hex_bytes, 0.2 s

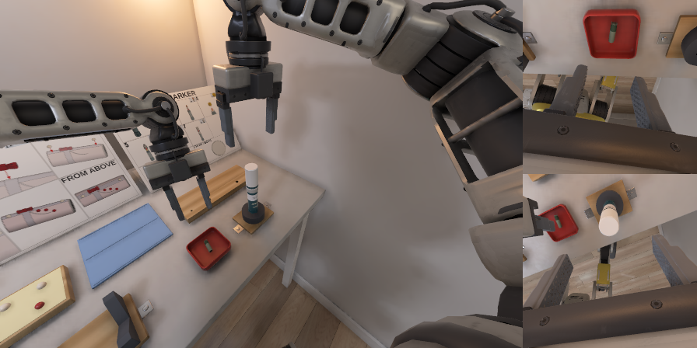R -21 154 335, -1 100 0, 79 0 61, 90. L -148 297 257, 22 92 -33, 84 -1 54, 50. Base. Head -20 38. Camera 427, 0 62 79, 100 0 0

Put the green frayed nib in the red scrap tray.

8008008008008008002E57ED80B7578008008008BC800800800800800
